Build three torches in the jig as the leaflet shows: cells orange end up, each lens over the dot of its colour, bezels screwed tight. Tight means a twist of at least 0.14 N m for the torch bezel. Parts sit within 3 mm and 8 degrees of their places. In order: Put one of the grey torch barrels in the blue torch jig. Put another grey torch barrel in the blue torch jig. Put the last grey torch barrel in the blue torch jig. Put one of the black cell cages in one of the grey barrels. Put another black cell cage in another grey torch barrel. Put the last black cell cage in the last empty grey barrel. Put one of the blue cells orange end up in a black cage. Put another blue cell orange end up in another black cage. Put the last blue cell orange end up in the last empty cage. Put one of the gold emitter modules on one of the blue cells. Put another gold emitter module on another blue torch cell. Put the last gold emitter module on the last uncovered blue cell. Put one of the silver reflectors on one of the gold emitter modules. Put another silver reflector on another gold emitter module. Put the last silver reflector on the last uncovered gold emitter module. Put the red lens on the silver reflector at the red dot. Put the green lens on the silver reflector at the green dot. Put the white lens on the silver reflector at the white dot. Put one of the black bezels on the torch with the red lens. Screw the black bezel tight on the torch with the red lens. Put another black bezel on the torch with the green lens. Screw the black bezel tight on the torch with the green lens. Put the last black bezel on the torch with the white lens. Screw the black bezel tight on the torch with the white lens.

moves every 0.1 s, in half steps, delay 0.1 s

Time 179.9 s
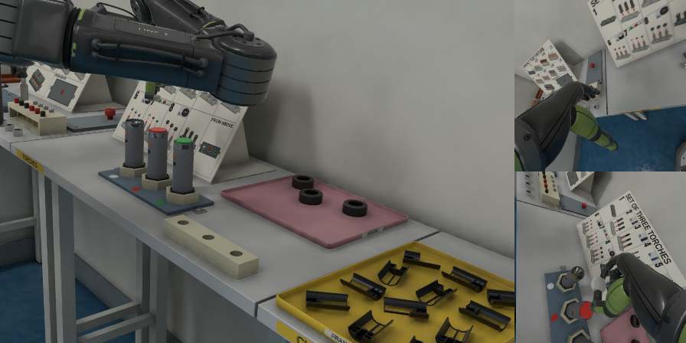C517 R447561553501600500503500600016t517525607i518567608m506545563r490543556l478542551e495530472 L362558581500600500455500411096t515512623i521394624m504394625r487393622l472396602e274519567

R465544516
R482542507502502502500
R494532500
R500516498500500500500
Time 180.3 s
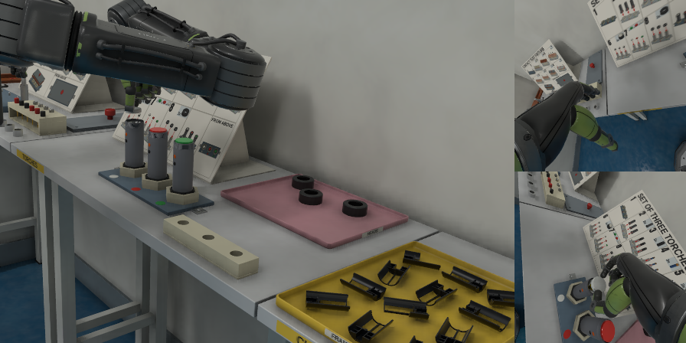C517 R442570556500600500505500600016t517525607i518567608m506545563r490543556l478542551e493535476 L362558581500600500455500411096t515512623i521394624m504394625r487393622l472396602e274519567

R500504498
hold
hold
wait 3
R502498496
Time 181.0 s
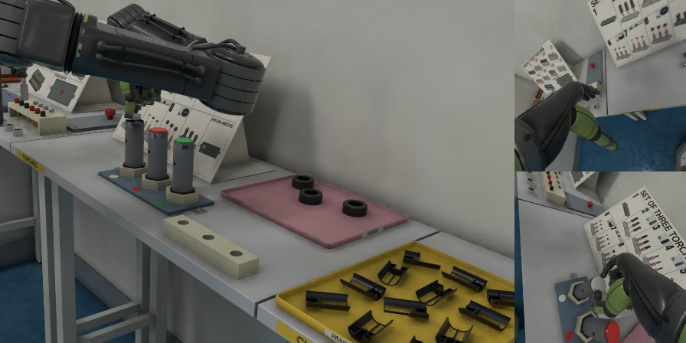C517 R442571556500600500504500600016t517525607i518567608m506545563r490543556l478542551e493535476 L362558581500600500455500411096t515512623i521394624m504394625r487393622l472396602e274519567

hold
hold
hold
R502500502502500500500
R504502504t499503499r500500501
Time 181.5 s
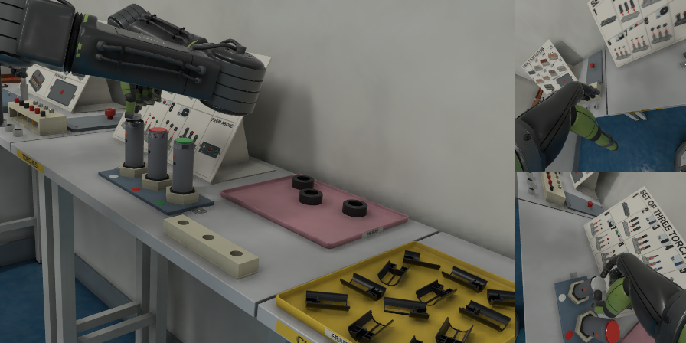C517 R442571556500600501504499600016t517525607i518567608m506545563r490543556l478542551e493535476 L362558581500600500455500411096t515512623i521394624m504394625r487393622l472396602e274519567

R504506504m500500501l501500501
R504508502i500495498
R502508500t500502499m500500502r500500501l501500501
R500506498i500496498m500500501
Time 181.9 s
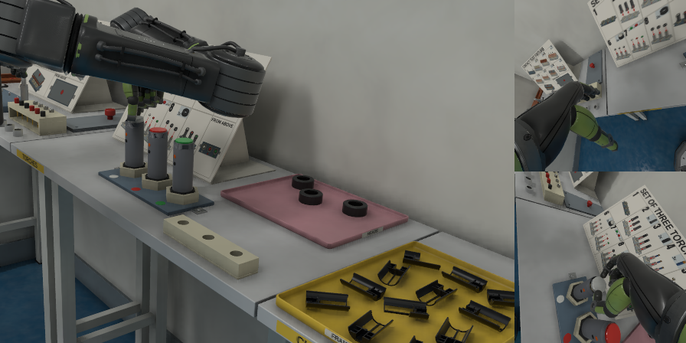C517 R443573557500600501504499600016t516525607i517567608m506544564r490543557l479542552e493536475 L362558581500600500455500411096t515512623i521394624m504394625r487393622l472396602e274519567

Rt500501500i501499500m500500499
R500502498t500499500i501501500m500500499r500500499l500500499
Rt499496500i500504500
Rt499495501i499505500
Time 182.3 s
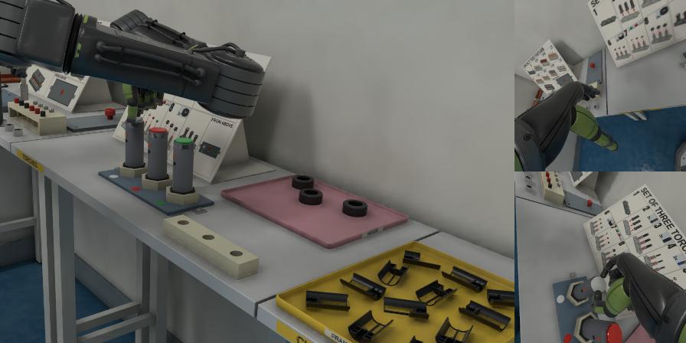C517 R443573557500600501504499600018t516523607i518568608m506545563r490543557l478542551e493536475 L362558581500600500455500411096t515512623i521394624m504394625r487393622l472396602e274519567

Rt499496500
hold
Rt500498500
Rt501500500i500501500m500500502r500500502l500499501
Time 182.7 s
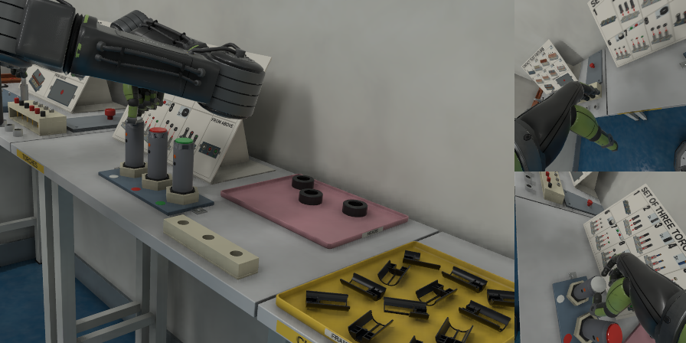C517 R443573557500600501504499600024t516520607i517572608m506545563r490543556l478541551e493536475 L362558581500600500455500411096t515512623i521394624m504394625r487393622l472396602e274519567

Rt501501499m500499505r500497503l500499503
Rm500500506r500498506l500499503
R500496498m500500506r500499504l501499505
R500488498t500501500m500500506r500500503l500500504
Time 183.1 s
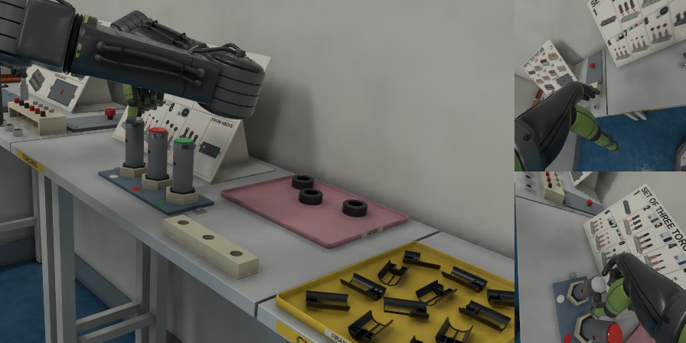C517 R443573557500600501504499600023t517521606i517573608m506544570r490540562l479540556e493536475 L362558581500600500455500411096t515512623i521394624m504394625r487393622l472396602e274519567

R500478498r500500502l500500503
R500474496490500501500r500500502l500500502
R502474492480500501500r500500502
R505482486474500501500r500500502
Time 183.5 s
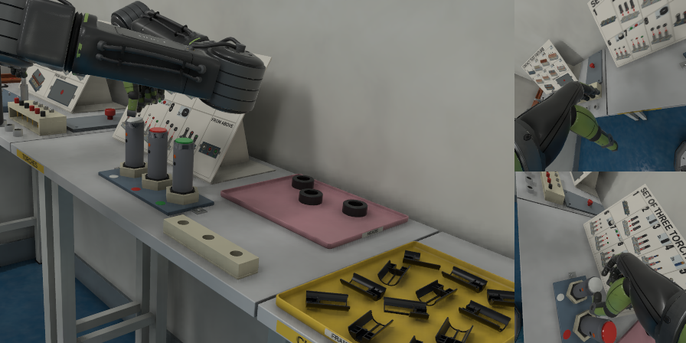C517 R443569556500600494504506600022t516521607i517573608m506544574r490540564l478540558e492533478 L362558581500600500455500411096t515512623i521394624m504394625r487393622l472396602e274519567

R507494480474500499500r500500502l500500501
R507504482484500499500
R503510488494500500500
R502508492l501499501
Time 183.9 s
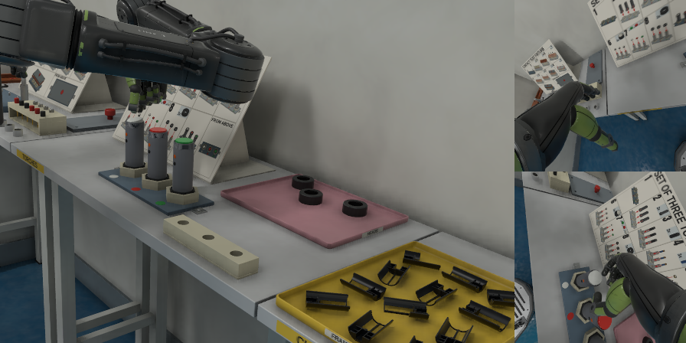C517 R444569552499598481504519598022t516522607i517573608m506544574r490540566l478540559e492532480 L362558581500600500455500411096t515512623i521394624m504394625r487393622l472396602e274519567

hold
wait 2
R500500498
R500504498
R500508498
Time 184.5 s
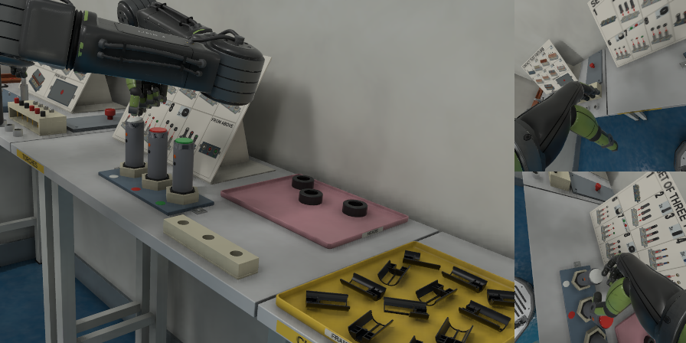C517 R444570552499598481504519598022t516522607i517573608m506544574r490540566l479539560e492532479 L362558581500600500455500411096t515512623i521394624m504394625r487393622l472396602e274519567

R500508498
R500506498
hold
hold
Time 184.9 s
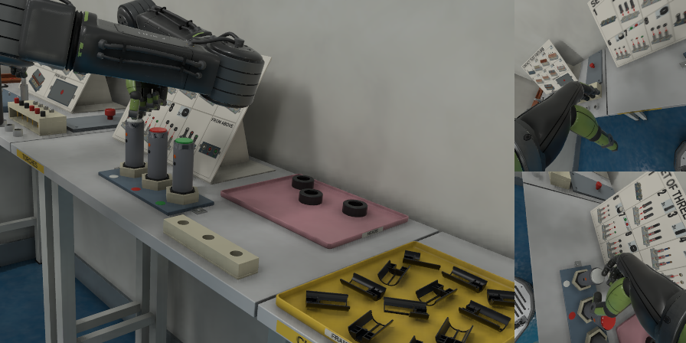C517 R444572552499598481504519598022t516522607i517572607m506544574r490540566l479539560e492533479 L362558581500600500455500411096t515512623i521394624m504394625r487393622l472396602e274519567

R500488498
R500478500502500500500i499500500
R496478508514500499500
R493484514526500499500e505498486
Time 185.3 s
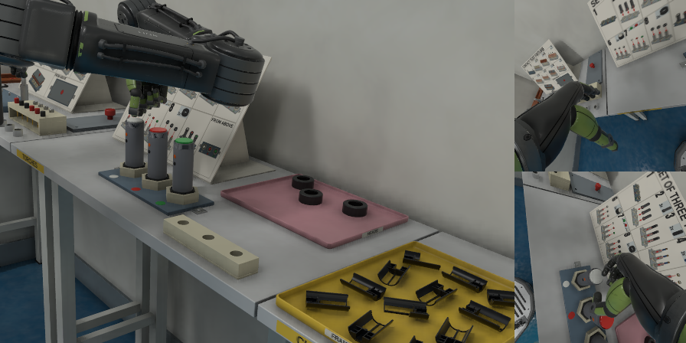C517 R444569553500599485505515599022t516522607i517572607m506544574r490540566l479539560e492532479 L362558581500600500455500411096t515512623i521394624m504394625r487393622l472396602e274519567

R493490514526500499500
R495494512520500499500
R496498508
R498498502504500500500
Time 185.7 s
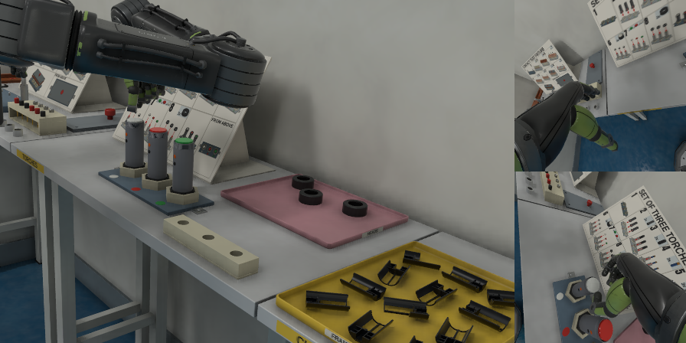C517 R443567557501600499504501600022t516522607i517572607m506544574r490540566l479539560e493533477 L362558581500600500455500411096t515512623i521394624m504394625r487393622l472396602e274519567

hold
hold
R500490498
R500482498
